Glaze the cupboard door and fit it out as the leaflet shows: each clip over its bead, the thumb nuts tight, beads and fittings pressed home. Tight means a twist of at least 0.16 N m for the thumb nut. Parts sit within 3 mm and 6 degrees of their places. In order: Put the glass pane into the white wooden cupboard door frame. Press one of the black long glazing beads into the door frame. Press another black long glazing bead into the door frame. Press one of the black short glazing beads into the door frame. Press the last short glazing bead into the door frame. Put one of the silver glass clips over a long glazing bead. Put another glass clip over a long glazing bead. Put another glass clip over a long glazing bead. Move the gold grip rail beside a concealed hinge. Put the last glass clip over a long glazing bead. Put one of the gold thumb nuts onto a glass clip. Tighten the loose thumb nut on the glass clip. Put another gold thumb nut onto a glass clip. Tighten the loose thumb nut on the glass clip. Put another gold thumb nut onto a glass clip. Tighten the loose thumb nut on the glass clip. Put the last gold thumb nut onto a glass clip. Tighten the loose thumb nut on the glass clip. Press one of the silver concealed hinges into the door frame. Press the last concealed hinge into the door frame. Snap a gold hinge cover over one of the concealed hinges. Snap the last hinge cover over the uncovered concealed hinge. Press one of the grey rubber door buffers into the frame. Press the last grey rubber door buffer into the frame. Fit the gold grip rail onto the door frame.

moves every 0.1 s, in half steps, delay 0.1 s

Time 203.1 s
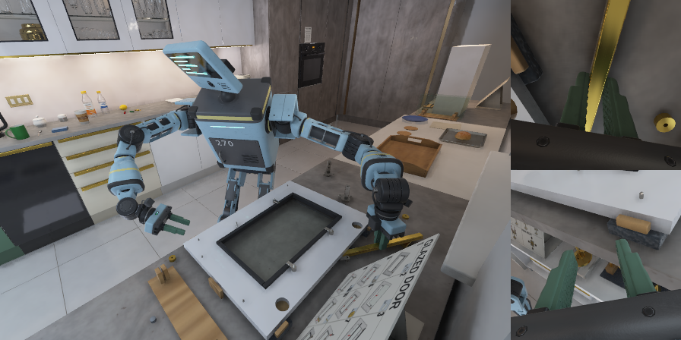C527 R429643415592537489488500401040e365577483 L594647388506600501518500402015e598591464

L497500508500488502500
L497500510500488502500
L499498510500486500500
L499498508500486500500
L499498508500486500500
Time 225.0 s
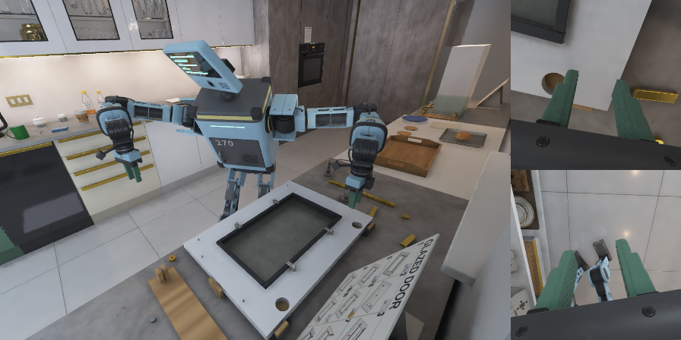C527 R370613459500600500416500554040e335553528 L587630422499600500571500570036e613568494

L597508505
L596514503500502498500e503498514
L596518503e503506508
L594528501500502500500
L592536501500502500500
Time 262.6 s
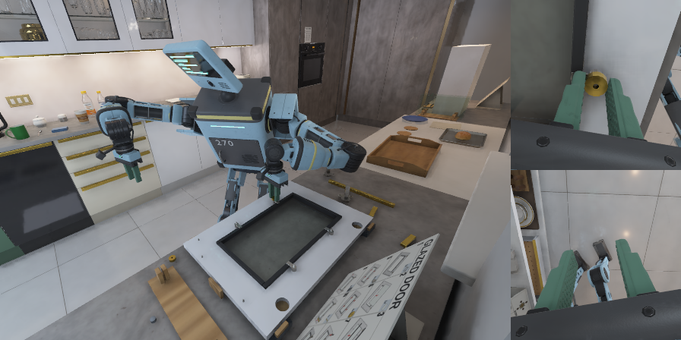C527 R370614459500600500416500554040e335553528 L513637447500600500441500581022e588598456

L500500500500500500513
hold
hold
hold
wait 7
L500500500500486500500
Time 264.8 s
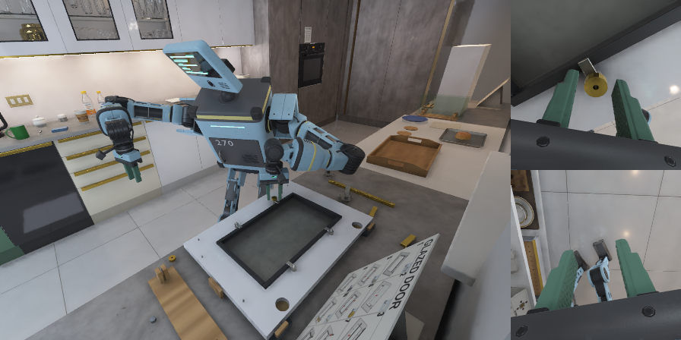C527 R370614459500600500416500554040e335553528 L513637447500600500400500494035e587600456

L500500502500438500500
L500500500500438500500
L500500498500438500500
L500500500500438500500
L500500500500438500500
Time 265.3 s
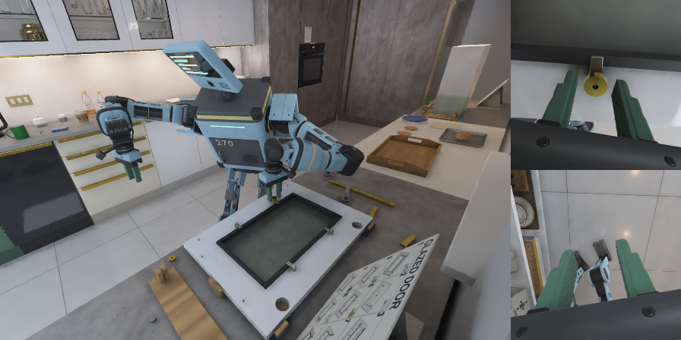C527 R370614459500600500416500554040e335553528 L513637447500600500420500440035e587602456

L500500500500440500500
L500500500500438500500
L500500500500438500500
L500500500500438500500
L500500500502438500500
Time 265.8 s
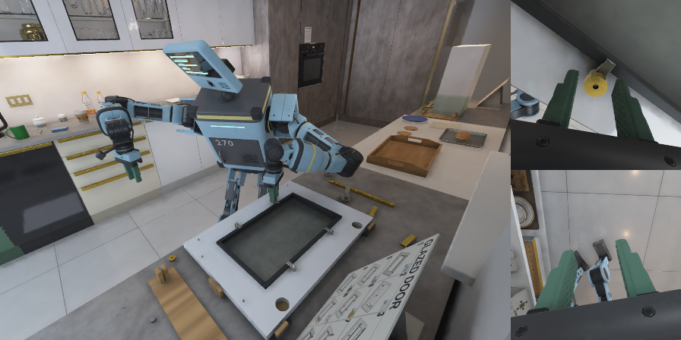C527 R370614459500600500416500554040e335553528 L513637447500600500466500406035e586603456

L500500500500438500500
L500500500500438500500
L500500500500438500500
L498500500500438500500
L498500500500438500500
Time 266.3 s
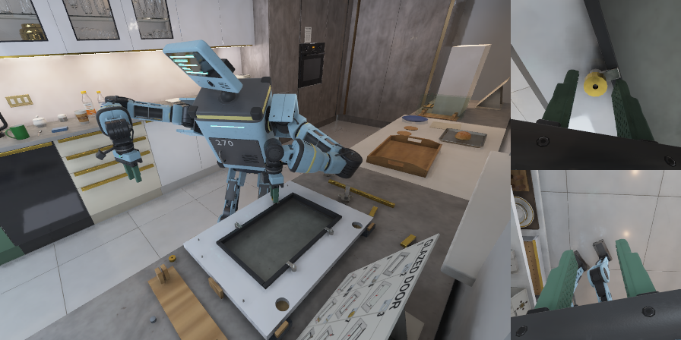C527 R370614459500600500416500554040e335553528 L513637447500600501523501403035e586605457

L500500500500438500500
L500500500500452500500
L500500502500476500500
hold
hold
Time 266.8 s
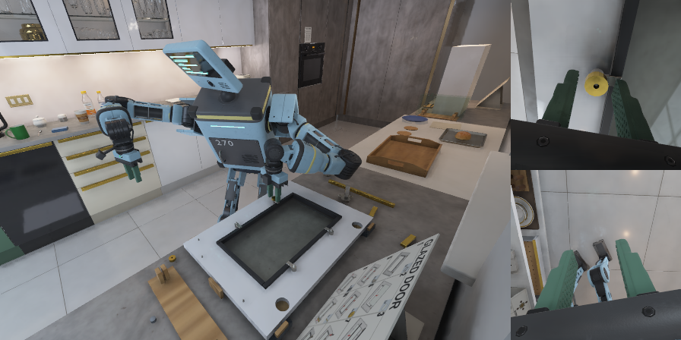C527 R370614459500600500416500554040e335553528 L513637447500600501559501419035e585606457

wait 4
L500500500500500500497
hold
L500500500500500500497
L500500500500500500497
L500500500500500500497
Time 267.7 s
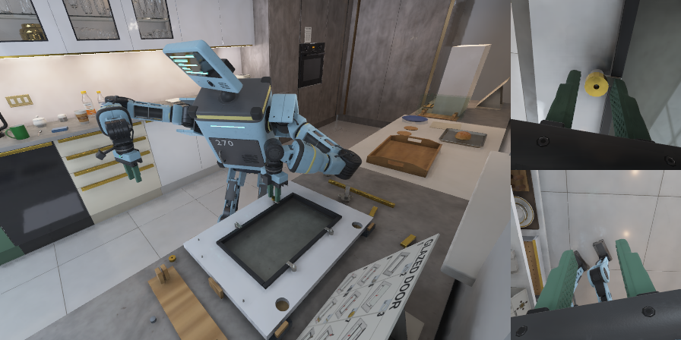C527 R370614459500600500416500554040e335553528 L513637447500600501559501419029e585606457

L500500500500500500497
L500500500500500500497
L500500500500500500497
L500500500500500500497
L500500500500500500497
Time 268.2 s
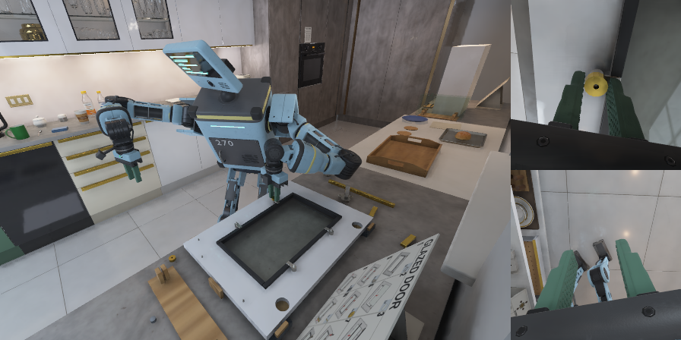C527 R370614459500600500416500554040e335553528 L513637447500600501559501419023e585606457

hold
L498500500500500500497
hold
L498500500500500500497
L500500500
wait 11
L500500500500518500500
L500500500500550500500
L500500500500574500500
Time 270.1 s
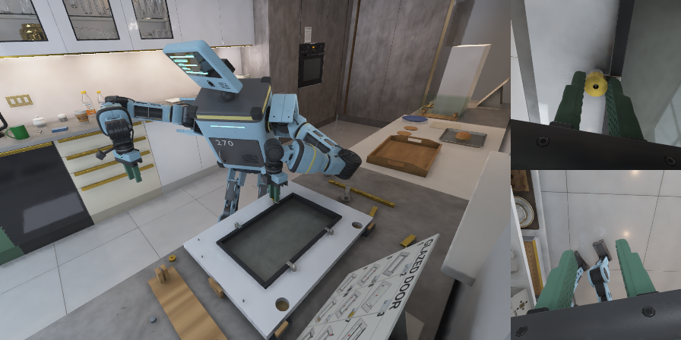C527 R370614459500600500416500554040e335553528 L513637447500600501551501414022e585606457

L500500500500580500500
L500500500500580500500
L500500500500580500500
L500500500500580500500
L500500500500580500500
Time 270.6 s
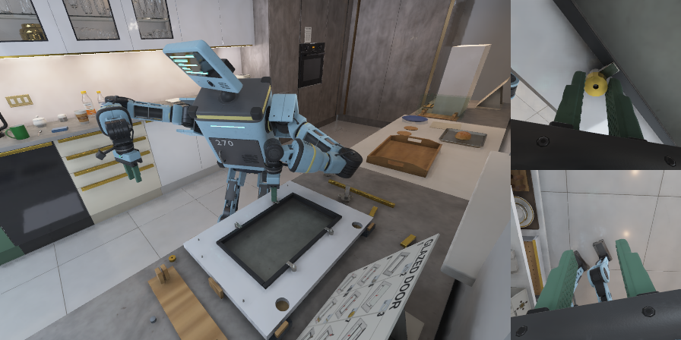C527 R370614459500600500416500554040e335553528 L513637447500600500479501402022e586605457

L500500500500580500500
L500500500500582500500
L500500500500580500500
L500500500500580500500
L500500500500580500500
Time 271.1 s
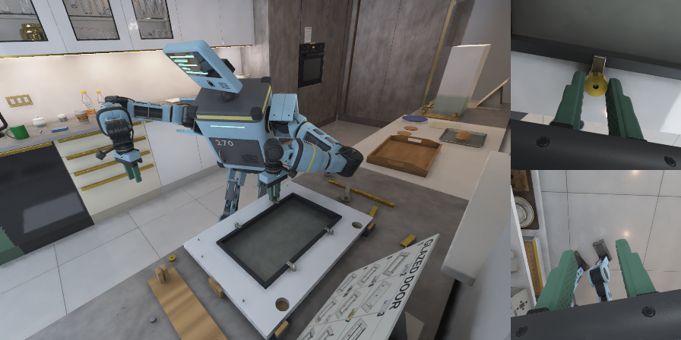C527 R370614459500600500416500554040e335553528 L513637447501600500418501443022e586603456

L500500500500580500500
L500500500500580500500
L500500500500580500500
L500500500500580500500
L500500500500580502500
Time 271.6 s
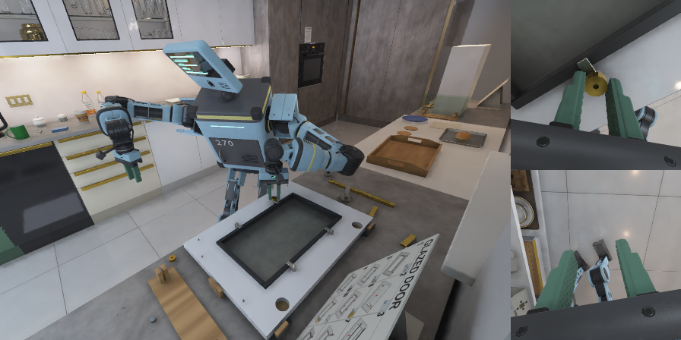C527 R370614459500600500416500554040e335553528 L513637447500600499401500513022e587601456

L500500500500580502500
L500500500500580500500
L500500500500582500500
L500500500500562500500
L500500500500530500500
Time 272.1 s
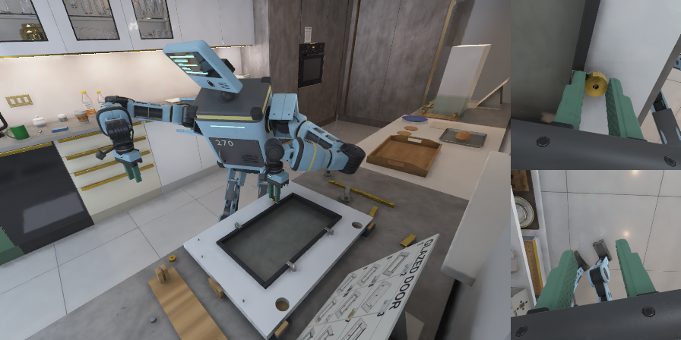C527 R370614459500600500416500554040e335553528 L513637447499600500435500576022e588600456

hold
hold
L500500500500500500513
hold
hold
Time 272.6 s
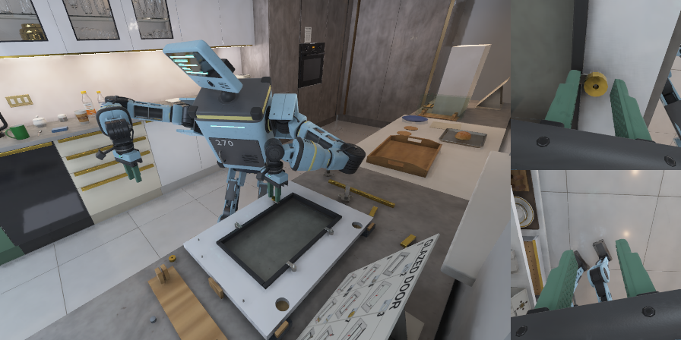C527 R370614459500600500416500554040e335553528 L513637447499600500441500581035e588600456

hold
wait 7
L500500500500486500500
L500500500500462500500
L500500500500444500500
L500500500500438500500
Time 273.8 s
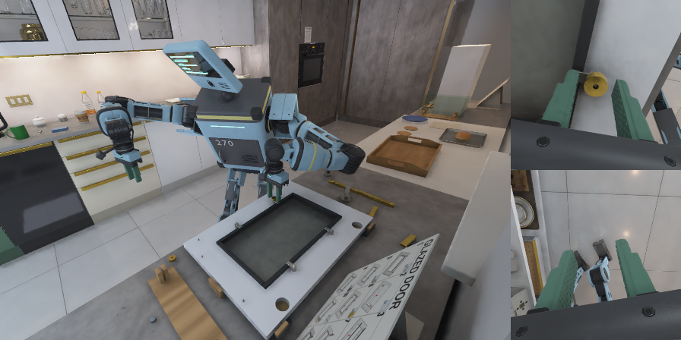C527 R370614459500600500416500554040e335553528 L513637447499600500427500569035e588600456

L500500500500438500500
L500500500500438500500
L500500500500438500500
L500500500500438500500
L500500500500438500500
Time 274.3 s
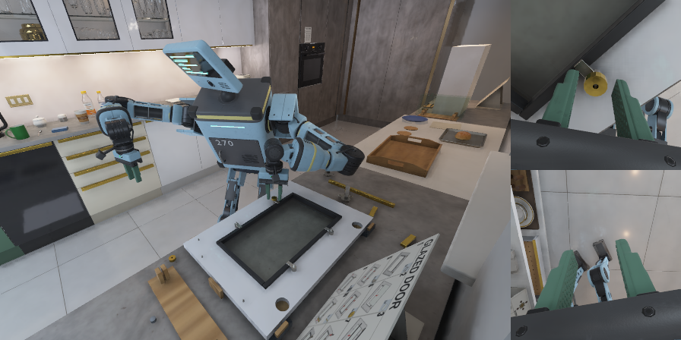C527 R370614459500600500416500554040e335553528 L513637447500600499401500517035e587601456

L500500500500438500500
L500500498500438500500
L500500500500438500500
L500500500502440500500
L500500500502440500500
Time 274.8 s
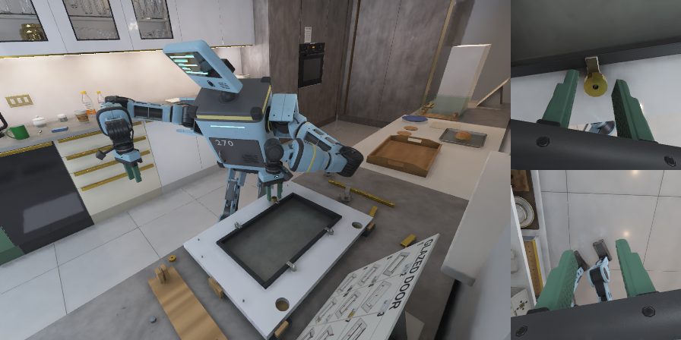C527 R370614459500600500416500554040e335553528 L513637447500600499408500460035e586603456

L500500500500438500500
L500500500500438498500
L502500500500438498500
L500500500500438500500
L500500502500438500500
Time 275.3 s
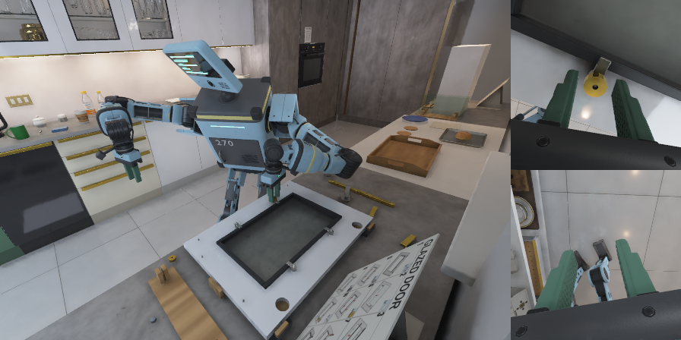C527 R370614459500600500416500554040e335553528 L513637447501600500445501416035e585605456

L500500502500438500500
L500500500500438500500
L500500500500440500500
L500500500500438500500
L498500500500438500500
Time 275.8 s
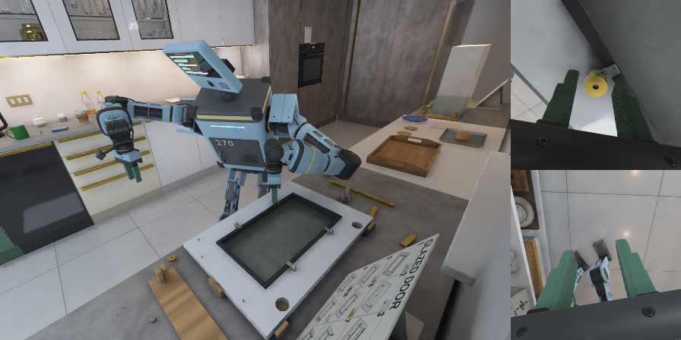C527 R370614459500600500416500554040e335553528 L513637447500600501500501400035e585607457

L498500500500438500500
L500500500500438500500
L502500500500438498500
L500500502500452498500
hold
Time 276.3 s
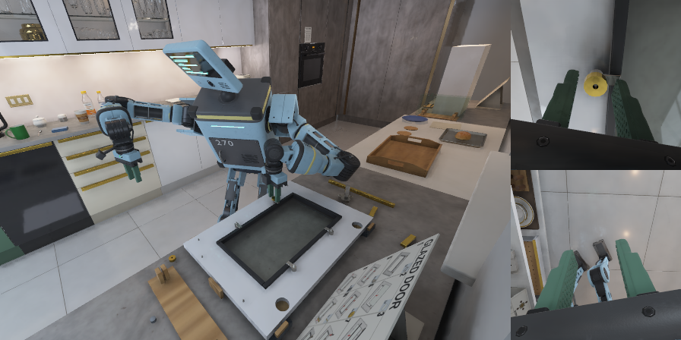C527 R370613459500600500416500554040e335553528 L513637447501600501554500416035e584609457

hold
L500500500500500500500
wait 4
L500500498500500500497
hold
L500500500500500500497
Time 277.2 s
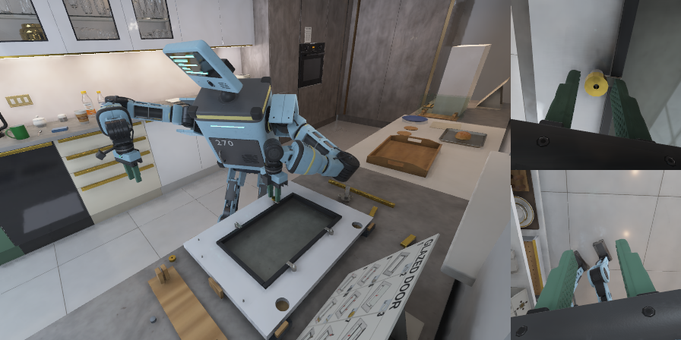C527 R370614459500600500416500554040e335553528 L513637447501600501559500419032e584609457

hold
L500500500500500500497
hold
L500500500500500500497
hold
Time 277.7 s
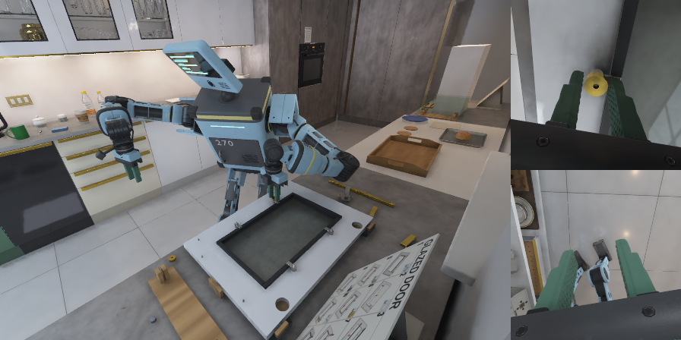C527 R370614459500600500416500554040e335553528 L513637447501600501559500419023e584609457

L500500500500500500497
hold
L500500500500500500497
hold
L500500500500500500497
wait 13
L500500500500518500500
L500500500500550500500
L500500502500572502500
L500500502500580502500
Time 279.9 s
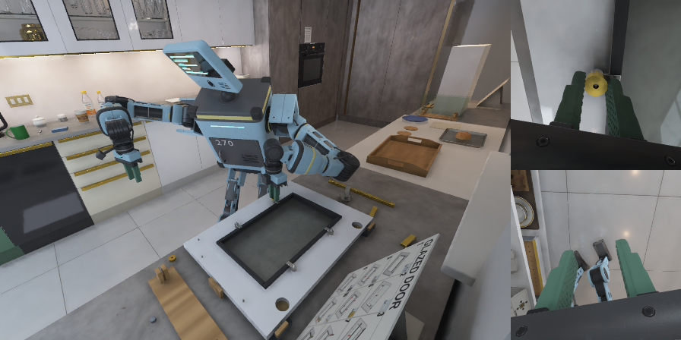C527 R370614459500600500416500554040e335553528 L513637447501600501545500411022e584608457

L500500502500580500500
L500500500500580500500
L500500500500580500500
L500500500500580500500
L500500500500580500500
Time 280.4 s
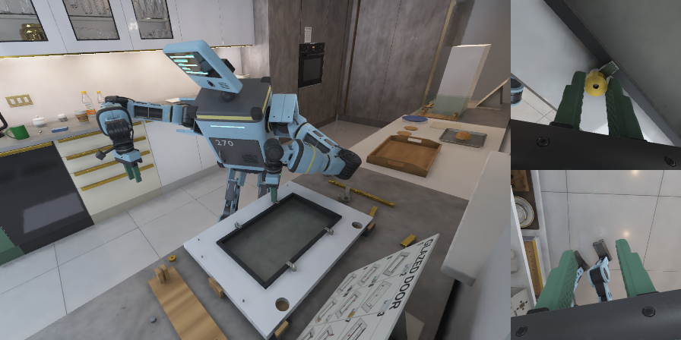C527 R370614459500600500416500554040e335553528 L513637447500600500473500404022e585606457

L500500500500580500500
L500500500500580500500
L500500500500580500500
L500500500500580500500
L500500500500582500500
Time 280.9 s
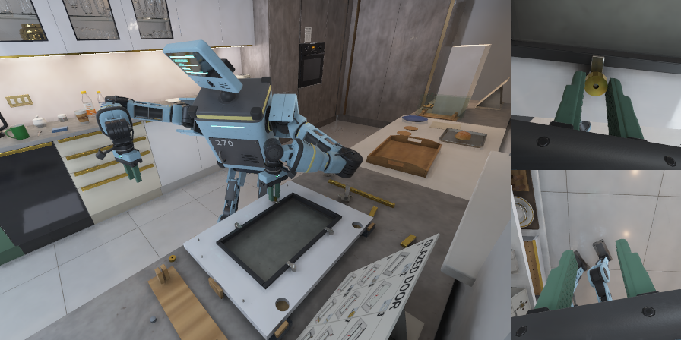C527 R370614459500600500416500554040e335553528 L513637447500600500415500448022e586604456

L500500500500580500500
L500500500500580500500
L500500500500580500500
L500500500500580500500
L500500500500580500500
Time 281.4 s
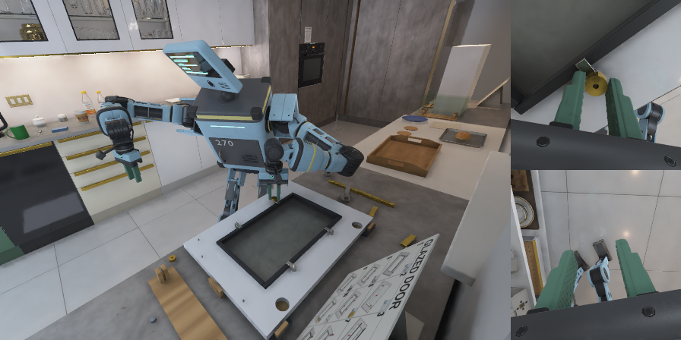C527 R370614459500600500416500554040e335553528 L513637447500600499402500521022e587602456

L500500500500580500500
L500500500500578500500
L500500500500562500500
L500500500500530500500
hold
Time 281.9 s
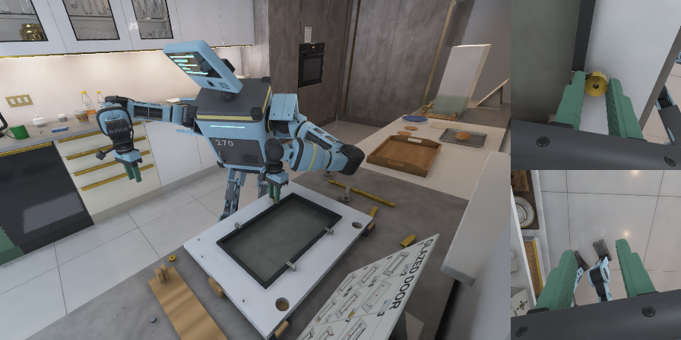C527 R370614459500600500416500554040e335553528 L513637447500600499438500579022e587601456

hold
L500500500500500500513e500508502
hold
hold
hold
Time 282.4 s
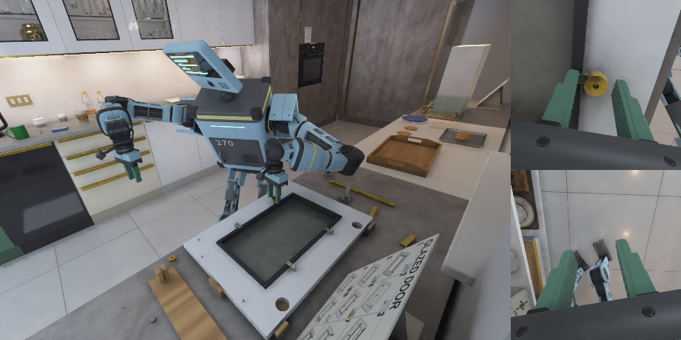C527 R370614459500600500416500554040e335553528 L513637447499600500441500581035e587602456

hold
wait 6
Le504490500
Le508472495
Le512462493
Le510462493
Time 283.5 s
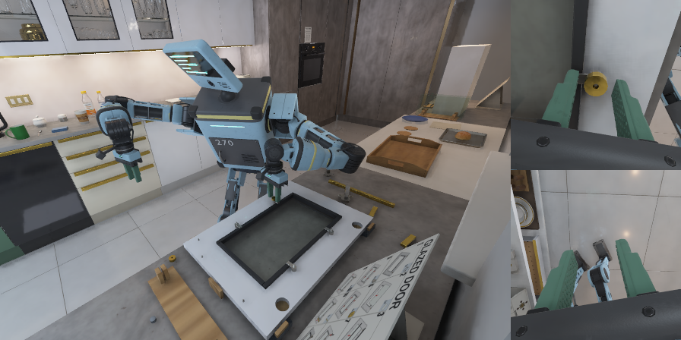C527 R370614459500600500416500554040e335552528 L513637447500600499441500581035e588599456

L500500500e510460493
Le508462495
Le506464496
Le506464496
Le504466496
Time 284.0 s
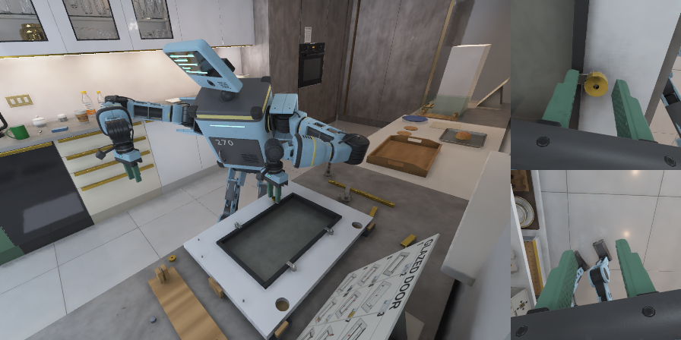C527 R370613459500600500416500554040e335552528 L513637447500600499441500581035e589589454

Le504466496
Le502466496
Le502470496
hold
hold
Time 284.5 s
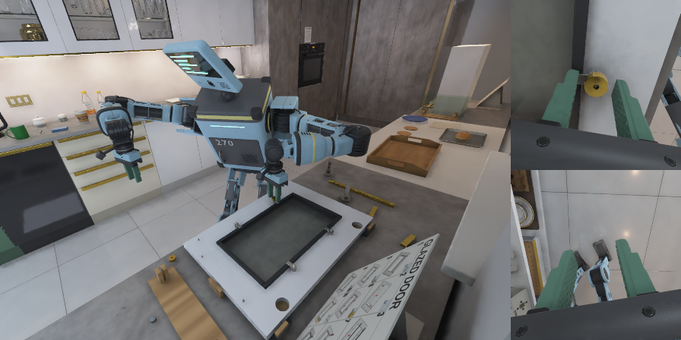C527 R370614459500600500416500554040e335552528 L513637447500600499441500581035e590580453

hold
hold
L500500500500478500500
L500500500500454500500
L500500500502428502500
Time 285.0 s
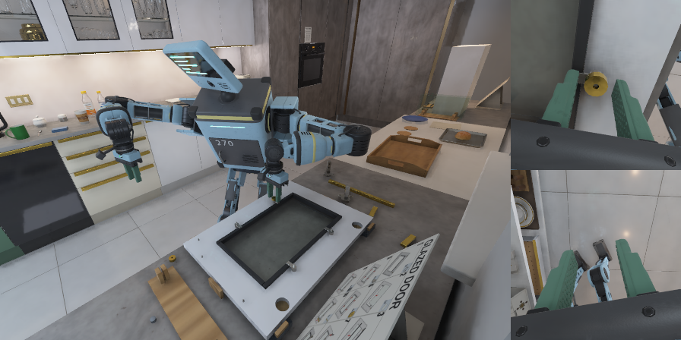C527 R370613459500600500416500554040e335553528 L513637447500600499433500574035e590579453

L500500500502408502500e502498502
L500500500500400500500e500496500
L500500500500398500500e498498500
L500500500500398500500
L500500500502396500500
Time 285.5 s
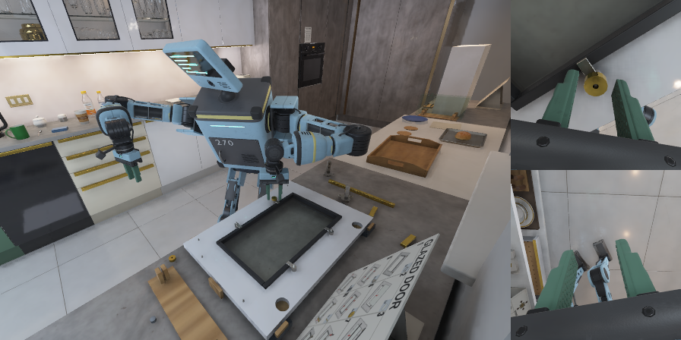C527 R370613459500600500416500554040e335552528 L513637447499600500400499496035e590579453

L500500500502398500500
L500500500500398500500
L500500500500396500500e500498500
L498500500500396502500e500496500
L500500500500396502500e502500502
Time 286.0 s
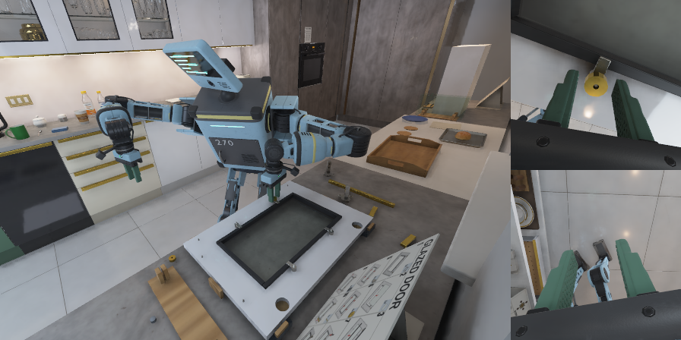C527 R370613459500600500416500554040e335552528 L513637447499600500446500416035e590581453

L500500500502398500500e500502500
L500500500502398500500e500502500
L500502500500398500500e500502500
L500502500500396500500e500504500
L500498500500396500500e500502500
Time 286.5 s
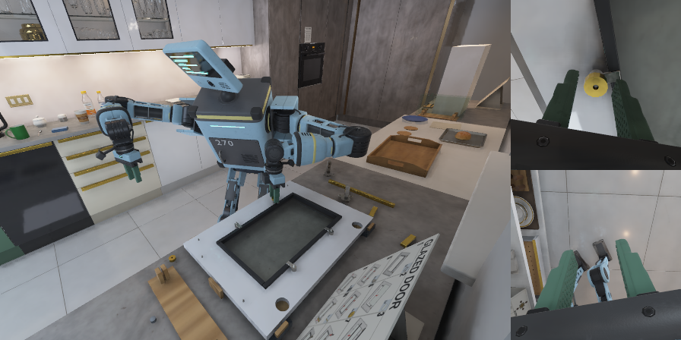C527 R370614459500600500416500554040e335553528 L513637447499600500537500407035e590581453

L500500500500398500500e500502500
L500500500500398500500e500502500
L500500500502396500500e500502500
L500500500502396500500e500502500
L500500500500398500500e500502500
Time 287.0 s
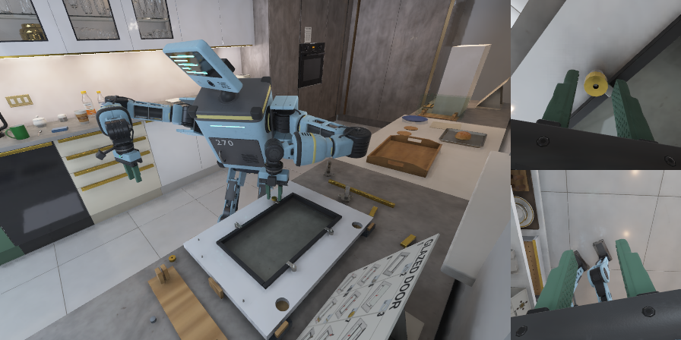C527 R370613459500600500416500554040e335552528 L513637447499600500597501478035e590581453

L500500500500398500500e500504500
L500500500500398500500e500504500
L500500500500398500500e500502500
L500500500500408500500e500502500
L500500500502420500500e500502500
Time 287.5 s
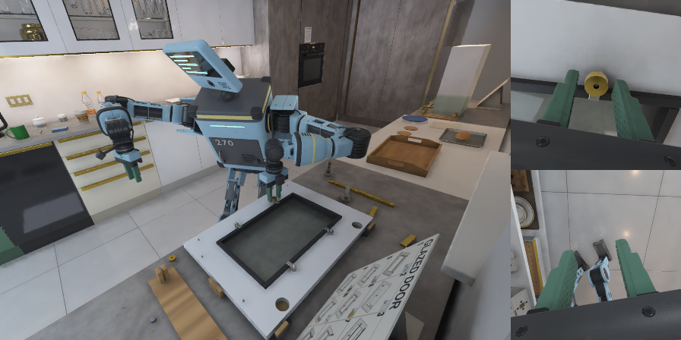C527 R370613459500600500416500554040e335552528 L513637447500600499575501566035e590582453

L500500500502442502500
L500500500500462500500
L500500500500480500500
hold
hold
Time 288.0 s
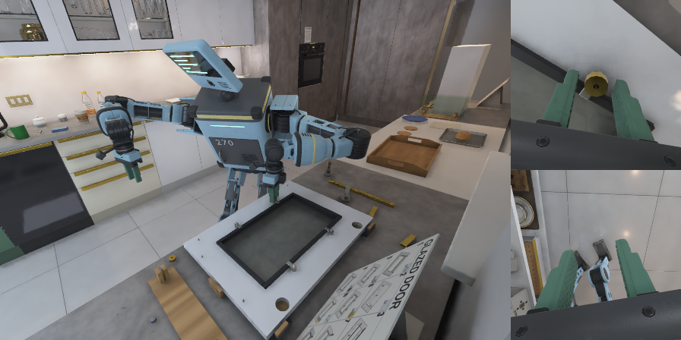C527 R370614459500600500416500554040e335552528 L513637447499600500543500590035e590583454

L500500500500502500497
hold
L500500500500500500497
hold
L500500500500500500497
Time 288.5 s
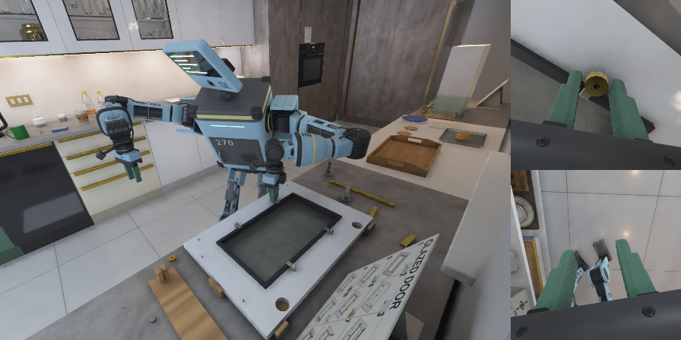C527 R370614459500600500416500554040e335552528 L513637447499600500544500590029e590583454

hold
L500500500500500500497
hold
L500500500500500500497
hold
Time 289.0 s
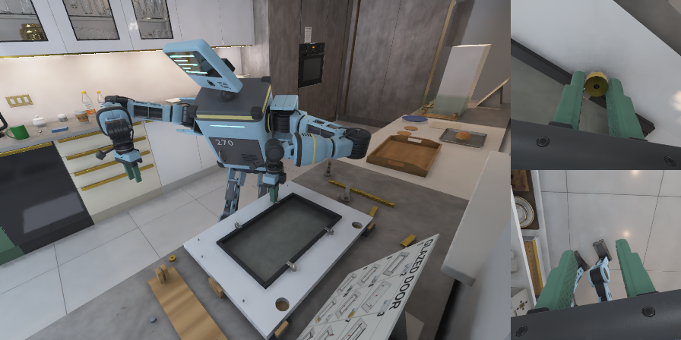C527 R370614459500600500416500554040e335552528 L513637447499600500544500590021e590583454

L500500498500500500497
hold
hold
hold
L500500500498522500500
L500500500498548500500
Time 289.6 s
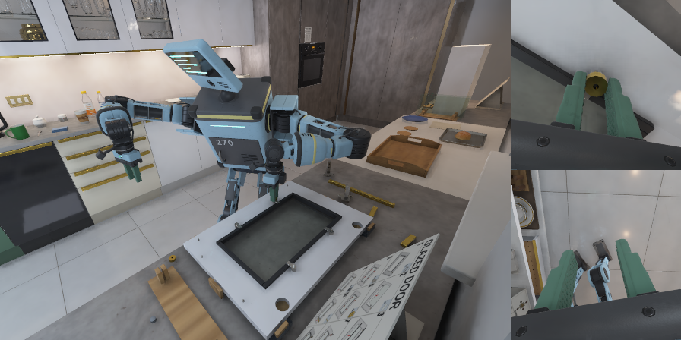C527 R370613459500600500416500554040e335552528 L513637447499600500546500589021e590583454

L500500500500574500500
L500500500500594500500e500494498
L500500500498604500500e500492498
L500498500498608500500e500496500
L500498500498608500500e498498500
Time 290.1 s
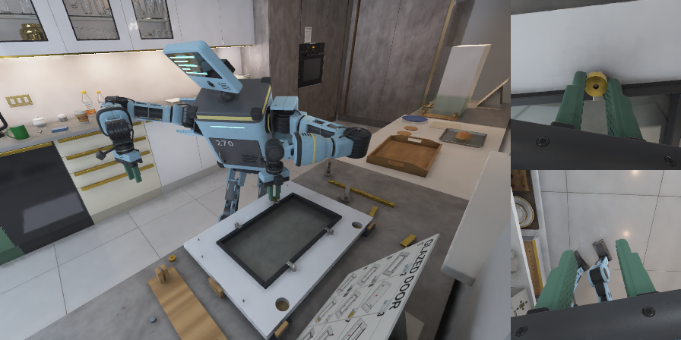C527 R370614459500600500416500554040e335553528 L513637447499600500595501530021e590582453

L500500500498608500500e498496500
L500500500498608500500e500496500
L500500500500606500500e500496500
L500500500500606500500
L500500500498606500500
